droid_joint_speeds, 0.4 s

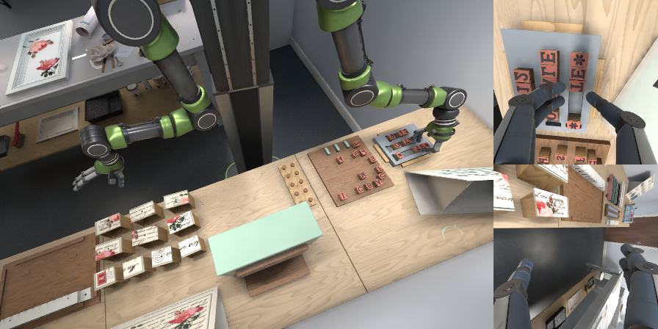R joints 70 -15 125 0 -100 0, 218 -594 1083, 26 -72 -65, 22 -61 76, 126, tips 0 -75 146, 12 74 147, -12 74 147. L joints 82 19 64 37 -73 99, 208 721 918, -5 0 -100, 98 17 -5, 31, tips 0 24 145, 12 -23 147, -12 -23 147. Torso joints 828. Base. Camera 611 -22 1799, -46 -2 -89, 15 98 -10

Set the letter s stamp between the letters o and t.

[0.00, 0.00, 0.00, 0.00, 0.00, 0.00, 0.00, 0.000, 0.000, 0.000, 0.000, 0.000, 0.000, 0.000, 0.000, 0.000, -0.07, -0.58, 0.75, 0.00, -0.12, 0.13, 0.76, 0.000, 0.000, 0.000, 0.000, 0.000, 0.000, 0.000, 0.000, 0.000, 0.000, 0.000, 0.000, 0.000]
